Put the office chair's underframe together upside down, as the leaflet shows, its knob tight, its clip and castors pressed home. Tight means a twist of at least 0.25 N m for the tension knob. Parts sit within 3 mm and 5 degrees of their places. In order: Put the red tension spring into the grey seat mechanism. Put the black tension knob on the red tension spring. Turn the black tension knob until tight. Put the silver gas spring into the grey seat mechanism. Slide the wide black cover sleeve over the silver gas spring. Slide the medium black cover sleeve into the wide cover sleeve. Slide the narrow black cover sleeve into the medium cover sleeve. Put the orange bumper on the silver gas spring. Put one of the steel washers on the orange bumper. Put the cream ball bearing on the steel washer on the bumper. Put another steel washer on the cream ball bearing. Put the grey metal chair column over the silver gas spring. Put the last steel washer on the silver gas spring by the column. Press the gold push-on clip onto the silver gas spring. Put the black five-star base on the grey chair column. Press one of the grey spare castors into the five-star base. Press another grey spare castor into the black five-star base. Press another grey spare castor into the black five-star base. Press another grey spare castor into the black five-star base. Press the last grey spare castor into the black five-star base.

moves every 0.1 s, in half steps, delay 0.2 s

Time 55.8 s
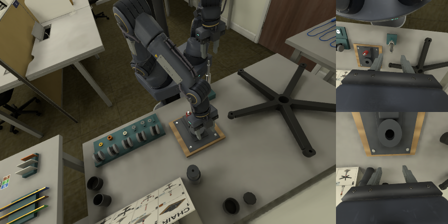C553 R514651324512597479589500546059e464544378 L526609407500600500591500540050e546531481

R546514417485496491500
R546520417487498492500
R543524420487498494505
R543530422487496492500
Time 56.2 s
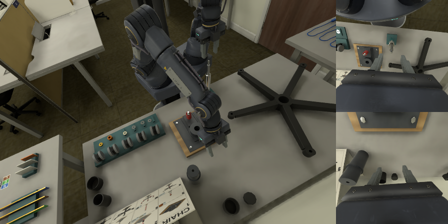C553 R524654305518593469588500548059e471552370 L526609407500600500591500540050e546531481

R544534427487496492500
R542536424487498492500
R544534425487498494503
R542532428487498494500
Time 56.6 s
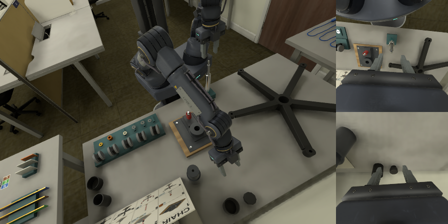C553 R533661288523589461586500551064e478565361 L526609407500600500591500540050e546531481

R540532436487496492500
R529524450491498492500
R521518465492498497500
R511506486
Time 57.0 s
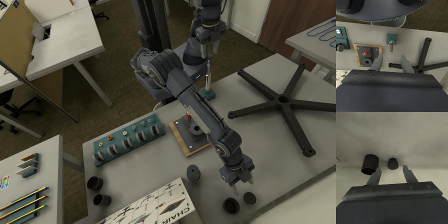C553 R541668274528585455585500552062e482579354 L526609407500600500591500540050e546531481

R503502496
hold
hold
hold
